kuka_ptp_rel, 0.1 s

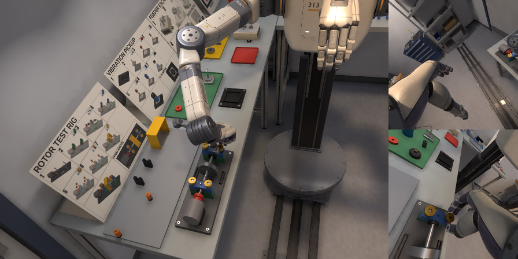R joints 88 37 -107 63 119 -104 -144, 536 -293 99, 0 0 -100, -98 20 0, 26, tips 15 26 124, 24 67 125, 6 67 125, -10 41 66, -22 39 59. L joints 108 12 -60 91 70 -115 70, 508 -7 487, 0 0 -100, -100 0 0, 96, tips 15 12 123, 21 -106 124, 4 -106 125, -13 -107 122, -28 -104 102. Torso joints 744. Base. Camera 1190 -36 948, -61 -32 -73, -30 94 -16

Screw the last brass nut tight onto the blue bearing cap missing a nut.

R: PTP_REL {A1 -0.04, A2 0.12, A3 -0.07, A4 -0.23, A5 0.46, A6 0.35, A7 0.70}
R: GRIP(18.6)
R: SET_thumb({thumb_x 0.1, thumb_y 2.5, thumb_z 0.0})
R: SET_index({index_x 0.0, index_y -2.6, index_z 0.0})
R: SET_middle({middle_x 0.0, middle_y -2.6, middle_z 0.0})
L: PTP_REL {A1 -0.05, A2 0.06, A3 0.00, A4 0.08, A5 0.00, A6 0.02, A7 0.02}
